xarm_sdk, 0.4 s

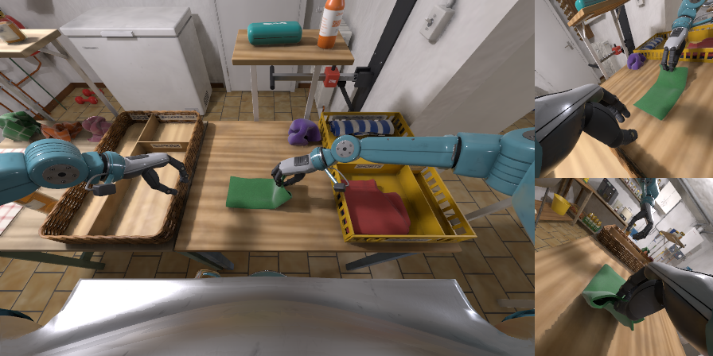R 428 -51 82, 2 24 -97, 10 97 24, 2, tips 16 40 123, 21 56 124, 4 57 124. L 377 246 157, -14 -31 -94, -91 42 -1, 26, tips 15 -27 124, 21 -67 125, 4 -67 126. Base. Head 0 57. Camera 127 0 581, 54 0 -84, 0 -100 0
right.set_servo_cartesian([427.8, -51.1, 81.6, 166.0, -0.1, 174.2])
right.set_gripper_position(18)
right.move_thumb(15.5, 39.7, 122.8)
right.move_index(21.3, 56.0, 124.3)
right.move_middle(4.0, 57.4, 124.2)
left.set_servo_cartesian([376.5, 246.3, 157.0, -179.6, -20.0, -115.1])
left.set_gripper_position(227)
left.move_thumb(15.3, -26.6, 124.4)
left.move_index(20.9, -67.1, 125.4)
left.move_middle(4.3, -67.4, 125.6)
base.move(0.0, 0.0, 0.0)
head.move(0.0, 57.3)

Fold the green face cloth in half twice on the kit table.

right.set_servo_cartesian([428.6, -9.3, 128.6, 167.0, 0.1, 175.0])
right.set_gripper_position(0)
right.move_thumb(16.4, 50.2, 118.8)
right.move_index(20.7, 49.6, 122.0)
right.move_middle(4.1, 55.0, 123.0)
left.set_servo_cartesian([376.0, 246.2, 156.4, -179.7, -20.0, -115.1])
left.set_gripper_position(229)
left.move_thumb(15.4, -26.3, 124.4)
left.move_index(20.9, -67.2, 125.8)
left.move_middle(4.3, -67.1, 124.9)
base.move(0.0, -0.1, 0.0)
